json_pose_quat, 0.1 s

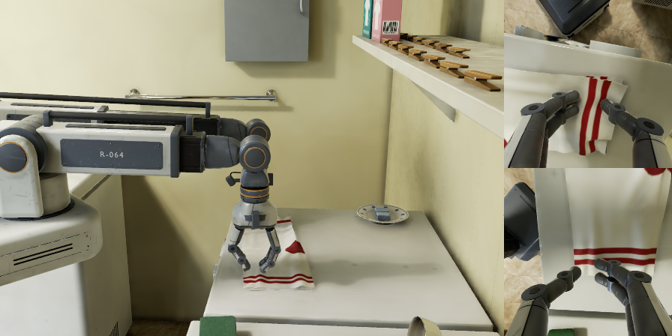R 395 -455 48, 1 1 -100, 79 -62 0, 18, tips 0 -18 145, 12 17 147, -12 17 147. L 607 -219 18, -2 -1 -100, 62 79 -2, 30, tips 0 27 145, 12 -20 146, -12 -20 147. Camera -296 -1256 575, 62 73 -28, 76 -65 -1
{"right": {"position": [0.395, -0.455, 0.048], "rotation": [0.002, -0.900, -0.437, -0.004], "gripper": 0.018, "thumb": [0.000, -0.018, 0.145], "index": [0.012, 0.017, 0.147], "middle": [-0.012, 0.017, 0.147]}, "left": {"position": [0.607, -0.219, 0.018], "rotation": [0.006, -0.326, -0.945, 0.007], "gripper": 0.030, "thumb": [0.000, 0.027, 0.145], "index": [0.012, -0.020, 0.146], "middle": [-0.012, -0.020, 0.147]}}

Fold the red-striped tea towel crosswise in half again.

{"right": {"position": [0.389, -0.456, 0.049], "rotation": [0.002, -0.900, -0.437, -0.001], "index": [0.012, 0.017, 0.146], "middle": [-0.012, 0.017, 0.146]}, "left": {"position": [0.607, -0.219, 0.016], "rotation": [0.006, -0.326, -0.945, 0.008], "gripper": 0.031, "index": [0.012, -0.020, 0.147]}}
